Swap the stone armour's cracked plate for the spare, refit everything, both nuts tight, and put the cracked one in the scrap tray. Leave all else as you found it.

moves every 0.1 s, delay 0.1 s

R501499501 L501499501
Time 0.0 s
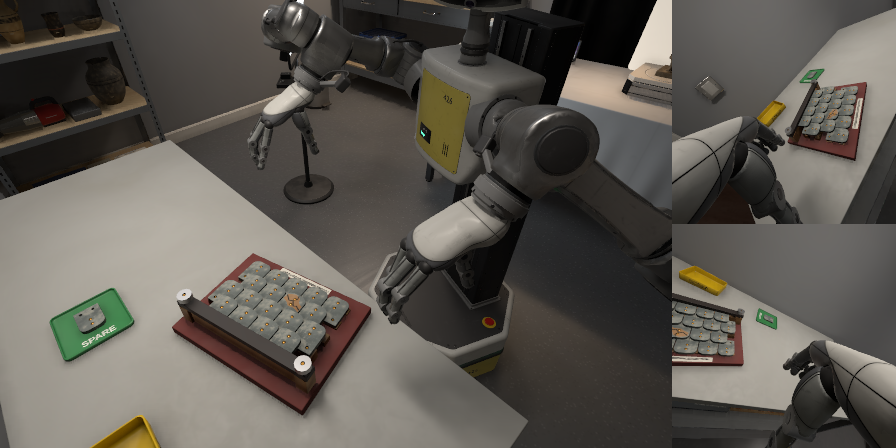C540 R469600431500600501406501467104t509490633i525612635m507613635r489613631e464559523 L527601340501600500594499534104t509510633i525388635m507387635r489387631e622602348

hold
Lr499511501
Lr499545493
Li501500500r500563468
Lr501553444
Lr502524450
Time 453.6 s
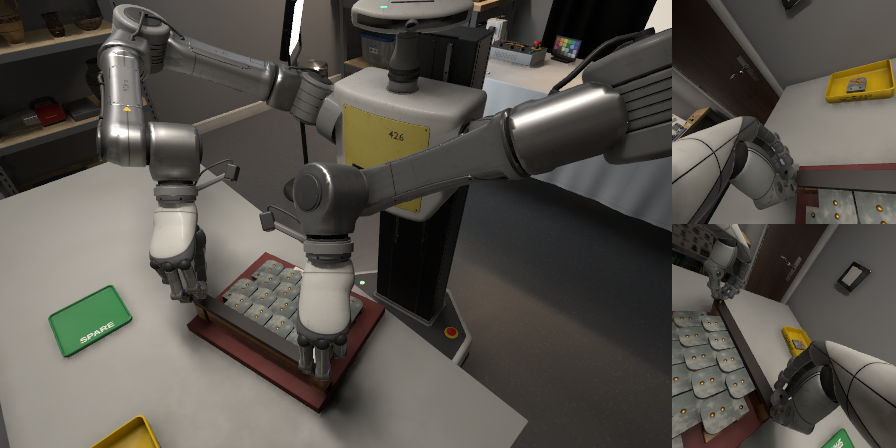C540 R436622362499600501497501400019t516532634i526567636m507566635r489546562e398547462 L488622329499600501502499600018t516466634i526432635m506433635r489454561e569533337

Rt497507498 Lt497492498
Rt497507498 Lt497492498m501503499
Rt497507498 Lt497492498
Rt497507498 Lt497491498
Rt497507498 Lt497491498
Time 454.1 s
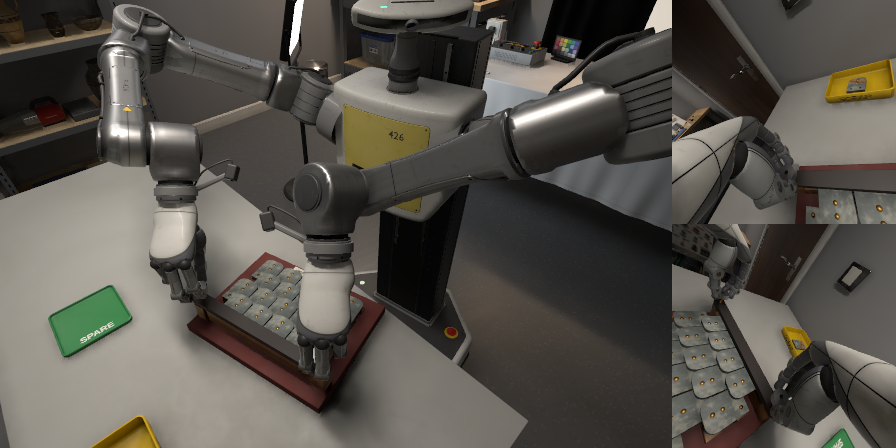C540 R436622362499600501497501400018t516532634i526567636m507566635r489546562e398547462 L488622329499600501502499600018t516466634i526432635m507432635r489454561e569533337

Rt497507498 Lt497491497
Rt497507498 L501500501500501500500t497492497
R501500502500499501500t497507498 Lt497492497
Rt497507498 L501500500t497492498
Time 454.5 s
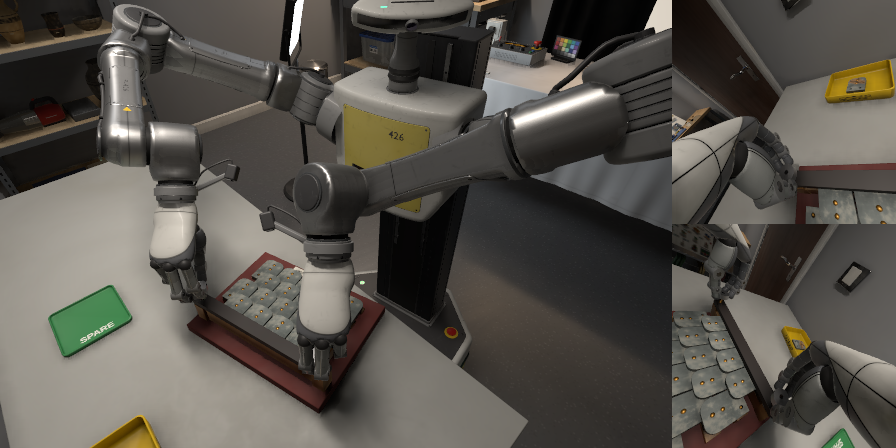C540 R436622362499600501497501400018t516532634i526567636m507566635r489546562e398547462 L488622329499600502503498600018t516466634i526432635m507432635r489454561e569533337

R500500502t497507498 L501500500499500500500t497492498
Rt497507498 Lt497492498
Rt497506498 Lt497491498
Rt497506498 Lt497491498
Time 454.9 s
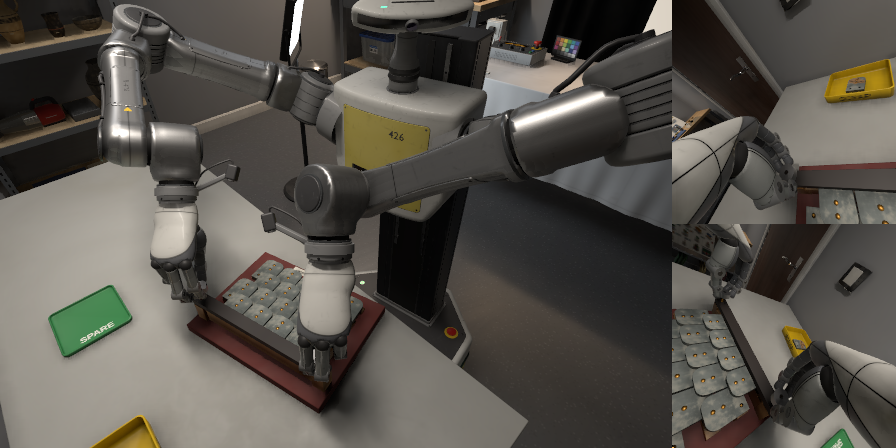C540 R435622362498600501498501400018t516532634i526567636m507566635r489546562e398547463 L488622329499600501503499600018t516466634i526432635m507432635r489454561e569533337

Rt497507498 Lt497492498
Rt497507498m500498499 Lt497492498
Rt497507499 Lt497492497
Rt497507499 Lt497492497
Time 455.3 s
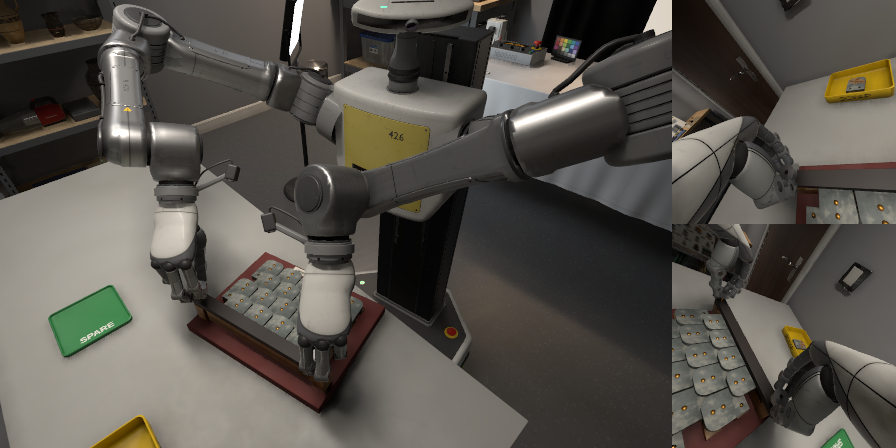C540 R435622362498600501498501400019t516532634i526567636m507567635r489546562e398547463 L488622329499600501503499600018t516466634i526432635m507432635r489454561e569533337

Rt497507498 Lt497492498
Rt497507498 Lt497492498
Rt497507498 Lt497492498
R500500500499501500500t497506498 L501500501t497491498
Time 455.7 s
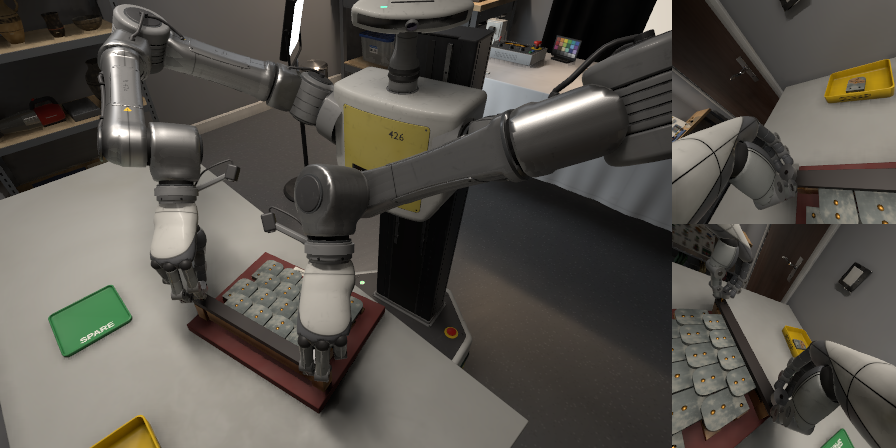C540 R435622362498600501498501400019t516532634i526567636m507567635r489546562e398547463 L488622329499600501503499600018t516466634i526432635m507432635r489454561e569533337

Rt497506498 L501500501500499500500t497491498
R500501501t497506498 L501501501t497492498
R500501501500500500500t497506498 L500501501t497492498
R501501501t497506499 L500502501t497492497
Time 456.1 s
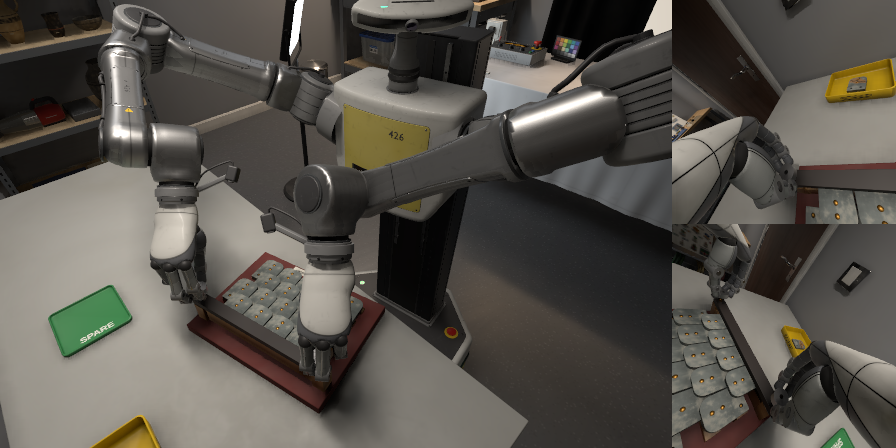C540 R435623362498600500497500400019t516532634i526567636m507567635r489546562e398547463 L488622329499600501502499600018t516466634i526432635m507432635r489454561e569533336

R501502501t497506499 Lt497492497
Rt497507499 L501503501t497492497
R500503500t497508498i500496499 Lt497492498
R500502500t497509498m500497500r500501499 L501503501t497492498
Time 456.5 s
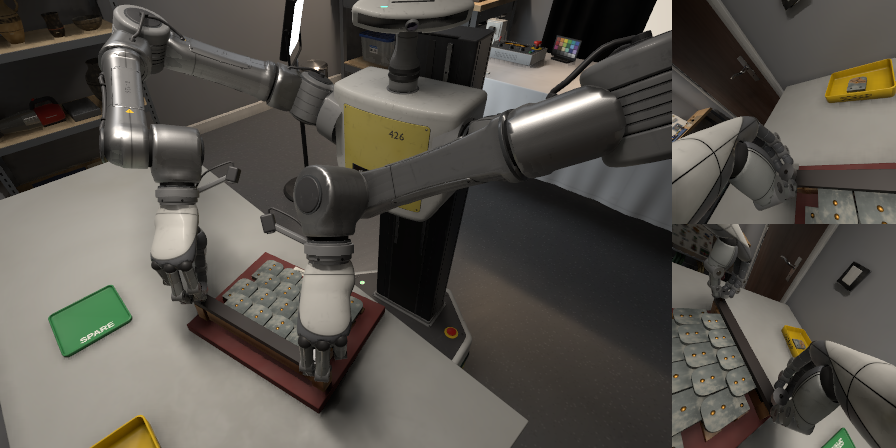C540 R435623362498600500497500400018t516532634i526567636m507566635r489546562e398547462 L488623329499600501502500600018t516466633i526432635m507433635r489454561e569534336

Rt497510497i499495499m500497499 Lt497492498
Rt497509497 Lt497492498
Rt497507498 Lt497492498
Rt497505499i499495499m500498500 Lt497492498
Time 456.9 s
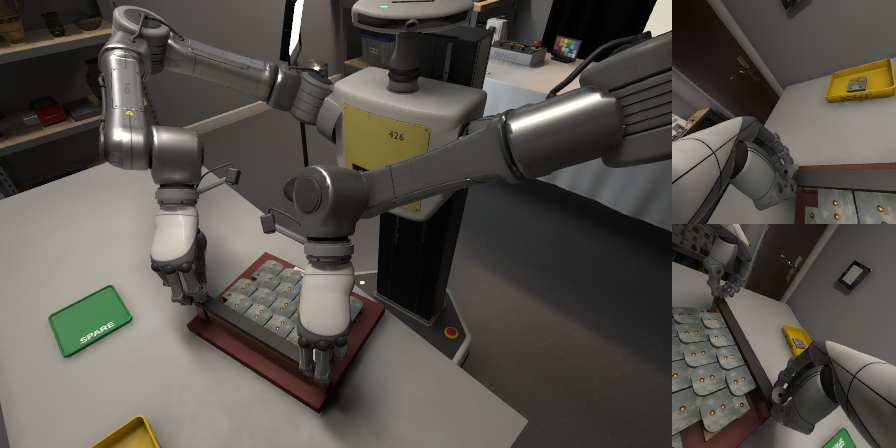C540 R435624362498600500497500400017t516533634i526568636m507566635r489547561e398548462 L488623329499600501502500600018t516466634i526432635m507433634r489454561e569534336

Rt497505499 Lt497492498
Rt497506499r500499501 Lt497492498
Rt497507498m500497499 Lt497492498
Rt497508497i499495498 Lt497491498
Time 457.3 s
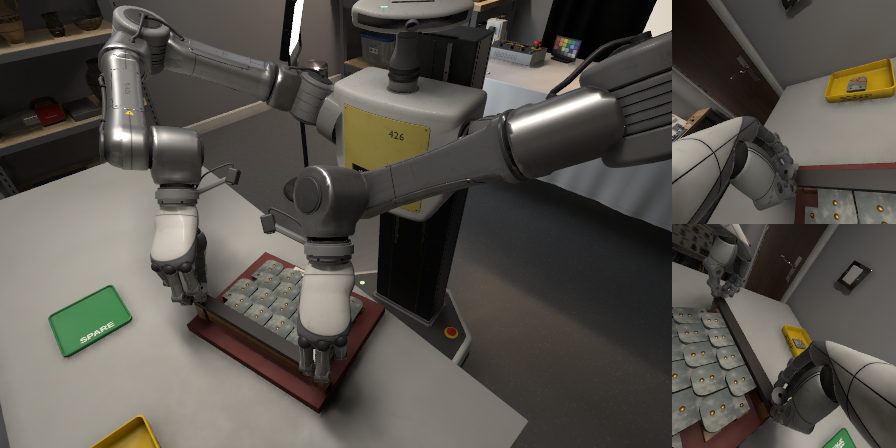C540 R435623362498600500497500400018t516533634i526568636m507566635r489546561e398548462 L488623329499600501502500600018t516466634i526432635m507433634r489454561e569534336

Rt497509497i499494498r500501499 Lt497491498
R500497501t497505499i499496499m500498499 L501502500501500500500t497492498
R501494501t497505499 L501501500t497492498
R504493498t497505499r500499501 L502500500t497491498
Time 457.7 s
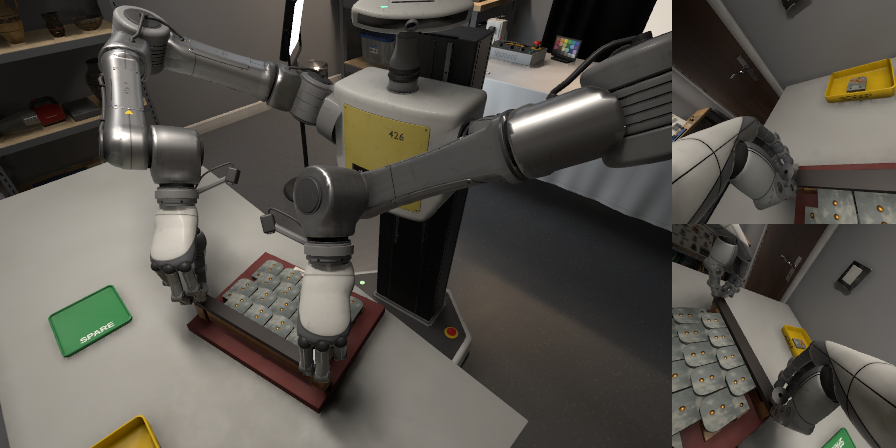C540 R435623362499600500497500400018t516532634i526567636m507566635r489547561e398547462 L488623329499600501502499600018t516466634i526432635m507433634r489454561e569534336

R508494496501500500500t497506498 Lt497491498
R511497494t497506498 L501500500t497491497
R513500493t497506498 Lt497491497
R512505494t497506498 L501500501t497491497
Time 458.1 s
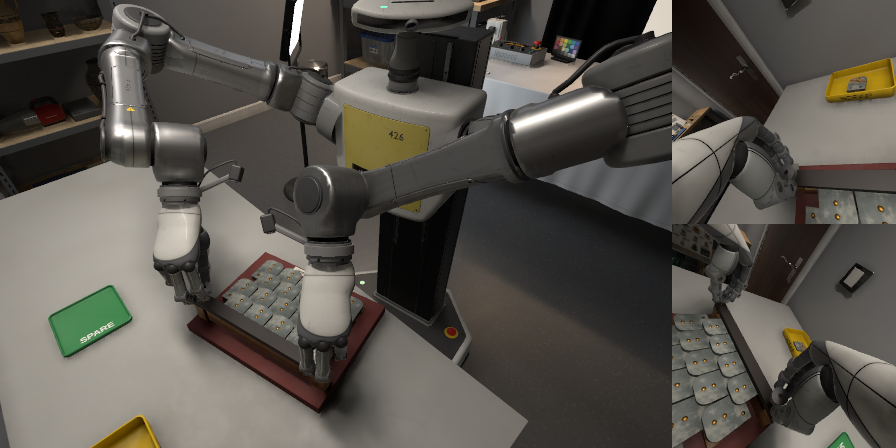C540 R439622360499600501497501400018t516532634i526567636m507566635r489546562e399546459 L488623329499600501502499600018t516466634i526432635m507432635r489454561e569534336

R508508497t497506498 L501500501500501500500t497492498
R504507499t497506498 Lt497492498
R502504501t497506499 Lt497492498
R501502501499500500500t497506499 Lt497491498
